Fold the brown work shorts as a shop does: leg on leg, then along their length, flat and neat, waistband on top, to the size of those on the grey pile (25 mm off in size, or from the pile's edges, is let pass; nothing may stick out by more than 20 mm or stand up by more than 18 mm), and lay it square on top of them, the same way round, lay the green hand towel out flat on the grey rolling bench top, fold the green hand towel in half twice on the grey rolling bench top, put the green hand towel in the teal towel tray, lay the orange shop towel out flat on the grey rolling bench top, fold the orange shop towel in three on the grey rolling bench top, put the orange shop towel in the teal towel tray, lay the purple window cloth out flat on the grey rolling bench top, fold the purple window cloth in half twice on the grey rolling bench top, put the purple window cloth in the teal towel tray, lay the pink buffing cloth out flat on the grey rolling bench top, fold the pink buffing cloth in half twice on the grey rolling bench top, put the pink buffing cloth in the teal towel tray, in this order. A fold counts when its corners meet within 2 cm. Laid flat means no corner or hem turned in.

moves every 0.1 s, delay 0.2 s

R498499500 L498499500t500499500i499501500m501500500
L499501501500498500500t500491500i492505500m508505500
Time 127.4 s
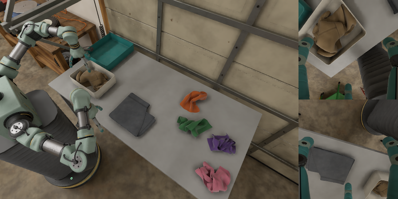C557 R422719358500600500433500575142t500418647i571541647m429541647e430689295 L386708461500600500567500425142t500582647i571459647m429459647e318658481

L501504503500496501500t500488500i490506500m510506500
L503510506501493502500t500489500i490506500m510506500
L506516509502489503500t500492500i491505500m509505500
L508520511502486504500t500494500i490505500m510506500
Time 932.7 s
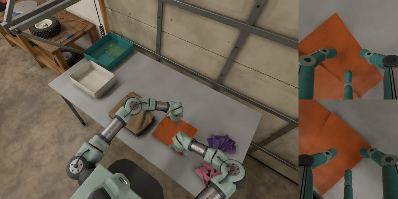C557 R552773339510598517461520410054t500465647i530517647m470518647e587685280 L549774389514598516571479567054t500535647i530483647m470483646e477691364

R511495515496481499500 L491492502499519504500
R512495517496482499500 L490493503498518504500
R513495518496481500500 L490494503498518504500
R514496520496482500500 L489495504499518504500
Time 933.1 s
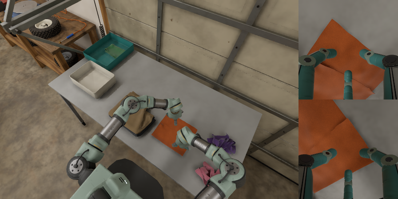C557 R556771344507599514483515403054t500465647i530517647m470518647e586684281 L547772390512599511586484548054t500535647i530483647m470483646e475690365

R514498521496481500500 L489496503499519504500
R516498522496481500500 L489496503499519505500
R518498522496481500500 L489496504499519505500
R520498524496481500500 L488496504499519504500
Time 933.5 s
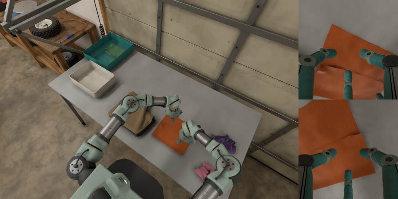C557 R561771352503599510507509401054t500465647i530517647m470518647e583685285 L543771392509599507596490527054t500535647i530483647m470483646e474690365

R520499526497482499500 L488497503499518504500
R520499527497483499500 L488497503499517504500
R518498525497484499500 L489498503499515503500
R515497520497487500500 L490498503499512503500
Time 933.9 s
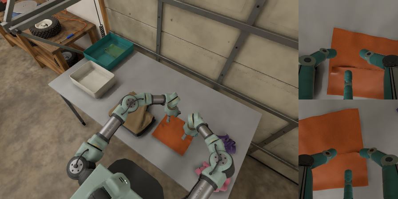C557 R569771362502600505529505404054t500465647i530517647m470518647e577689292 L539770393504600504600495504054t500535647i530483647m470483646e473690366

R511496514498491500500 L492499502500509502500
R506497506499495499500
R502498501
hold
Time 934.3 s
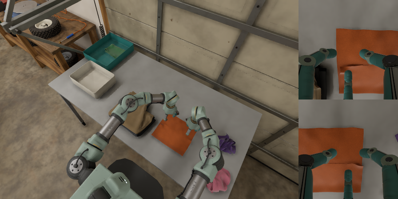C557 R573770368501600502541502409054t500465647i530517647m470518647e571692297 L537770394502600503600498492054t500535647i530483647m470483646e472690366

R499498498501500500500 L499498499500500500500
hold
hold
hold
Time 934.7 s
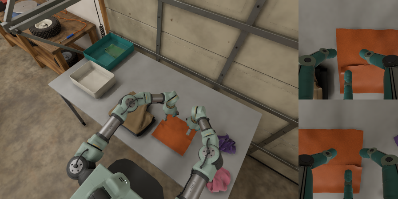C557 R574770368502600503542502409054t500465647i530517647m470518647e570692298 L536770395502600503600498491054t500535647i530483647m470483646e472690366

B507500500
B517500500
L500500500 B528500500
B532500500
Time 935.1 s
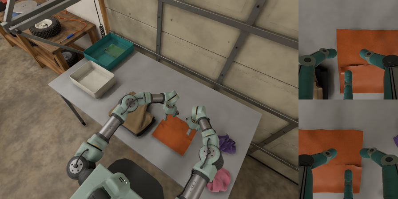C557 R575769370502600503542502409054t500465647i530517647m470518647e572692300 L537769396502600503600498491054t500535647i530483647m470483646e474690368

B530500500
B521500500
hold
hold
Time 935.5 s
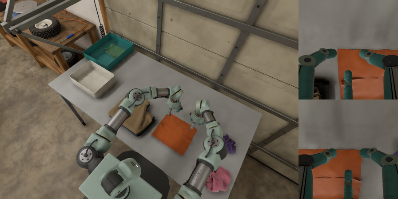C557 R583772382501600502542501409054t500465647i530517647m470518647e579692310 L546772408502600502600499492054t500535647i530483647m470483646e481690378

hold
hold
hold
L501503502
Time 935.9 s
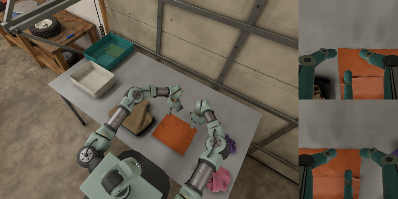C557 R581769379502600503542502409054t500465647i530517647m470518647e579692310 L544769405502600503600498491054t500535647i530483647m470483646e480690378

hold
hold
hold
hold
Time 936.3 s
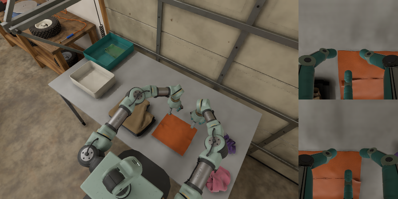C557 R582770381501600503542502409054t500465647i530517647m470518647e579692310 L545770407502600503600498491054t500535647i530483647m470483646e481690378

hold
R500503498 L499503499
R501507498 L499507500
R501513497 L500512500
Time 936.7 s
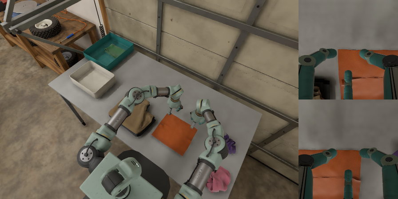C557 R582770380502600503542502409054t500465647i530517647m470518647e579692310 L545770406502600503600498491054t500535647i530483647m470483646e481690378

R501517497 L500516500
R501520497 L500518499
R502519497 L499518499
R502515497 L499515499
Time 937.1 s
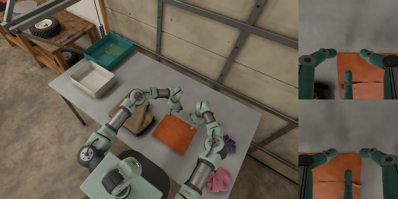C557 R583776380501600503542502409054t500465647i530517647m470518647e579696310 L545776407502600503600498491054t500535647i530483647m470483646e482694378

R501511497 L498511499
R500505498
hold
hold
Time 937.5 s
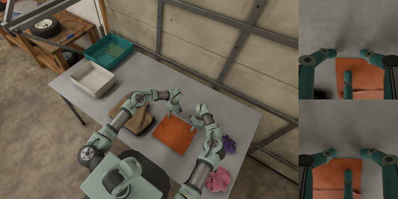C557 R584781380501600503542502409054t500465647i530517647m470518647e579700310 L545781407502600503600498491054t500535647i530483647m470483646e482698378

hold
R499499498 L499499498
R499500498 L499500498
R499501498 L499502498
R499502498 L499502499
R499503498 L499502499
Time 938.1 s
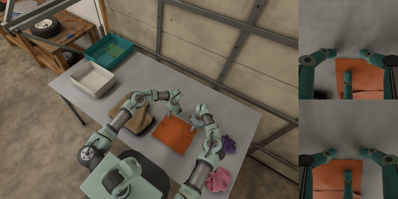C557 R584782380502600503542502409054t500465647i530517647m470518647e579700310 L545781407502600503600498491054t500535647i530483647m470483646e482698378

R500502498 L499502499
L499503499
R500501499 Lm500500501
hold
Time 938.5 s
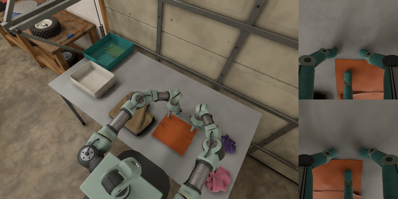C557 R584782380501600503542502409053t500465647i530517647m470517646e578701311 L545782407502600503600498491054t500535647i530483647m470483646e483699377

hold
Rt500506500i495498500m503498501 Lt500494500i495503500m503502501
L499502499
Rt500506500i496498500m503498501 Lt500494500i495503500m503502501
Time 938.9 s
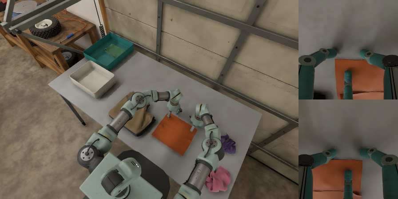C557 R584782380501600503542502409052t500466647i529517647m470517646e578701311 L545782407502600502600498491052t500533647i530483647m470483646e483699377

Rt500506500i496497500m504498500 L499501499t500494500i494503500m503502501
Rt500506500i496497500m504498500 Lt500494500i495503500m504502501
Rt500506500i496497500m504498500 Lt500494500i494503500
Rt500506500i495497500m503498501 Lt500494500i494503499m504503500
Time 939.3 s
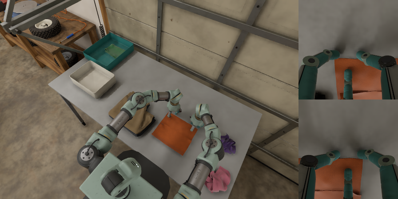C557 R584782380501600502542502409039t500475647i524514647m475515646e578701311 L545782407502600502600498491038t500525647i523487647m474485646e483699377

Rt500506500i495498500m503498501 Lt500494500i494503499m504503500
Rt500506500i495498500m503498501 Lt500494499i495503499m504503500
Rt500506500i495497500m503498501 L498501499t500494500i496503500m504502501
Rt500506500i496497500m503498501 Lt500495500i496502500m503502501
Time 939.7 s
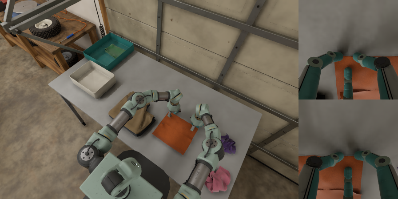C557 R584782380501600503542502409026t500482647i518511647m479512646e578701311 L545782407502600503600498491025t500518647i516490646m479488646e483699377

Rt500506500i495497500m503498501 Lt500496500i496502500m503502500
Rt500506500i495497500m504498501 Lt500495500i496502500m504502500
Rt500506500i495497500 Lt500495500i496503500m504502500
Rt500506499i495497499m504498500 Lt500495500i496503500
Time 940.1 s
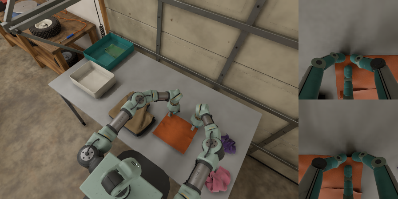C557 R584782380501600503542502409015t500489647i513508647m483510646e578701311 L545782407502600503600498491015t500512647i512493647m483490646e483699377

R500500498t500507499i495497500m504497500 L498502499t500494500i495503500m504502501
Rt500507499i495497500m504497500 L498502499t500494499i495503499m504502500
R500501498t500507499i494497499m505497500 Lt500493499i494503499m505503500
Ri493497499m505498500 L498501499t500494499i494503499m505503499
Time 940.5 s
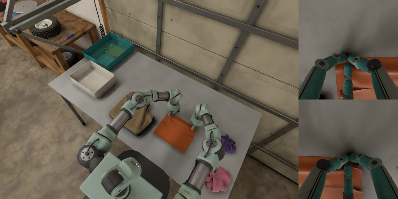C557 R584782380501600503542502409005t500495647i510505648m486507647e578701311 L545782407502600503600498491006t500507647i509495647m486492647e483699377

Ri492496498m501500499 Lt500495500i495503500m504503500
Li494504499m505503500
Rt500503498i494497497m504498498 L499502498i494505499m504503500
R499501498t500506496i491495494m508496496 Lm506503499
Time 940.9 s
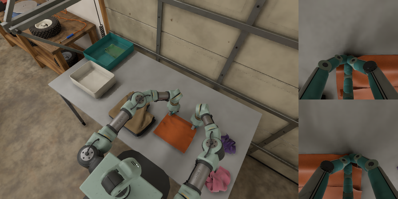C557 R584782380502600503542502409000t500498647i507504649m488506647e578701311 L545782407502600503600498491000t500504648i506495648m490494647e483699377

Rt500509495i487492492m512494495 Lm507504499
L498502498
Lm508504498
L498502498t500493497i492505496m506504497
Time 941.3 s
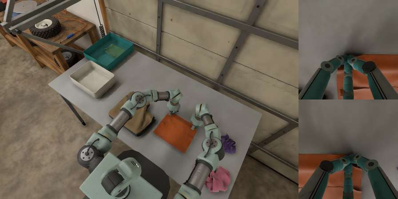C557 R584782380502600503542502409000t500498647i506504648m491505646e578701311 L545781407502600503600498492000t500505649i505496649m493496649e483699377

R499501498 L499501498t500490495i488508493m510506494
Lt500487493i484510490m514508491
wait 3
R498498497 L498498497500501500500
R498495496 L497495496
R497490496 L496490495
R497485495500500499500 L495485495
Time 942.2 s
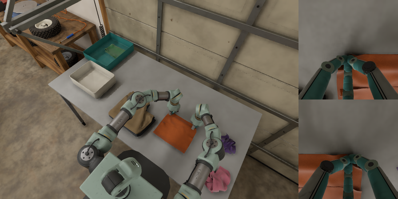C557 R584782380502600503542502409000t500498647i506504648m491505646e579700310 L545781407502600503600498491000t500504649i504496649m494496648e482698378

R495480493 L494481494
R494478491 L493480494
R493478490501500500500 L493480493
R493479490 L493481492t500500498i499502498m502502499
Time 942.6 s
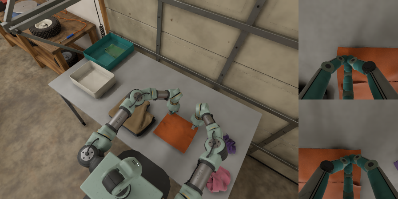C557 R583777378503600503542501409000t500498647i506504648m491505646e581694308 L544776406502600503600498491000t500504649i504496649m494496648e479693379

R493480489501500499500t500505496i489493493m507496496 L493482490501500499500
R492480489501500499500 L493482489m502502498
R491482488501500499500t500506496m508495496 L492483487502500499500
R490483488501500499500i488493492m508495495 L491484487t500497498i497502497m504502497
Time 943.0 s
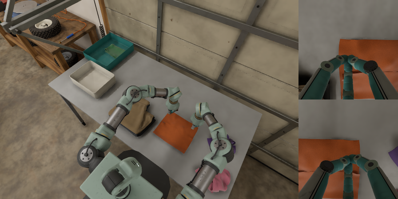C557 R581770375503600504542502409000t500498646i506504648m491505646e585688304 L542770403503600504600497491000t500507648i505497649m493497649e475686381

R490484486502500499500 L489486485502500499500t500495497i495503496m506503497
R489486485502500499500 L488486484t500494497i493504496m508504496
R488488484502500499500i489493493 L487487483502500498500t500491496i490506494m511506494
R486491483502500498500 L488488483
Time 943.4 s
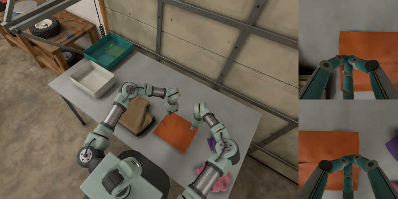C557 R578765371504600506542503409000t500497646i505504647m491504646e587683302 L539765399504600506600497491000t500506648i505497648m493497648e472682382

R487492483502500498500 L487491483502500498500t500493496i492505495m509505495
R487493483502500498500 L488493482502500499500t500494497i493505496m508504496
R488494483502500499500t500507496 L487495481502500499500
R488496482502500499500 L487496481502500499500t500493497i492505495m509505495
